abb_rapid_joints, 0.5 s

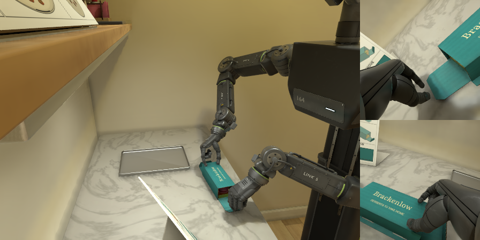R joints 48 75 -97 126 -5 -30 118, 380 -200 883, 4 51 -86, 100 -7 1, 24, tips 14 14 104, 13 64 106, 5 37 62, -8 34 55, -18 33 50. L joints -2 6 -39 115 -18 -79 35, 393 22 846, 0 0 -100, -100 7 0, 5, tips 14 -26 105, 14 -51 105, 5 -37 62, -8 -34 55, -18 -33 50. Torso joints 802. Base. Camera 768 564 1408, -30 -88 -37, -94 33 -2
T_ROB_R: MoveAbsJ [47.9,75.2,-97.3,126.2,-5.0,-30.0,118.2], vmax, fine, tool0;
T_ROB_R: g_MoveTo 24.1;
T_ROB_R: Set_thumb [13.9,13.9,104.3];
T_ROB_R: Set_index [13.0,64.4,105.5];
T_ROB_R: Set_middle [5.3,36.9,62.0];
T_ROB_R: Set_ring [-8.3,34.0,55.2];
T_ROB_R: Set_little [-18.3,33.3,49.6];
T_ROB_L: MoveAbsJ [-2.1,6.3,-39.1,114.7,-17.5,-78.8,35.0], vmax, fine, tool0;
T_ROB_L: g_MoveTo 4.6;
T_ROB_L: Set_thumb [14.2,-26.4,104.9];
T_ROB_L: Set_index [13.7,-50.6,104.7];
T_ROB_L: Set_middle [5.5,-36.7,62.3];
T_ROB_L: Set_ring [-8.2,-33.7,55.2];
T_ROB_L: Set_little [-18.2,-32.9,49.9];
Set_torso [802.4];
Set_base [0.0,0.0,0.0];

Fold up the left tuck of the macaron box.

T_ROB_R: MoveAbsJ [47.1,74.0,-97.6,124.8,-6.0,-30.0,118.8], vmax, fine, tool0;
T_ROB_R: g_MoveTo 24.9;
T_ROB_R: Set_thumb [3.5,12.0,104.4];
T_ROB_R: Set_index [12.2,62.4,105.7];
T_ROB_R: Set_middle [5.2,36.9,62.1];
T_ROB_R: Set_ring [-8.3,34.0,55.3];
T_ROB_R: Set_little [-18.1,33.3,49.7];
T_ROB_L: MoveAbsJ [-2.2,6.3,-39.1,113.4,-17.6,-77.5,35.3], vmax, fine, tool0;
T_ROB_L: g_MoveTo 4.2;
T_ROB_L: Set_thumb [12.2,-27.4,104.9];
T_ROB_L: Set_index [13.5,-51.7,105.9];
T_ROB_L: Set_middle [5.4,-36.6,63.1];
T_ROB_L: Set_ring [-7.7,-33.9,55.4];
T_ROB_L: Set_little [-17.9,-32.2,50.0];
Set_torso [801.3];
Set_base [0.0,0.3,0.0];
